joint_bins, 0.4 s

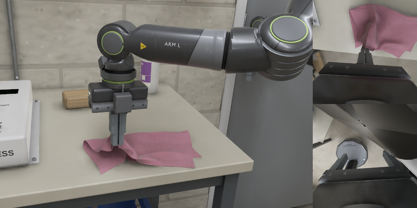R joints -8 -2 122 -2 -114 -3, 325 -234 855, 0 0 -100, 0 -100 0, 110. L joints 14 52 69 51 -90 -56, 452 594 888, 0 0 -100, -68 -73 -1, 2. Torso joints 811. Camera 129 1100 1207, 40 -84 -37, -89 -44 6

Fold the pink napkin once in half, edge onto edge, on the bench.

128 128 128 127 128 128 255 132 127 136 127 120 135 1 128
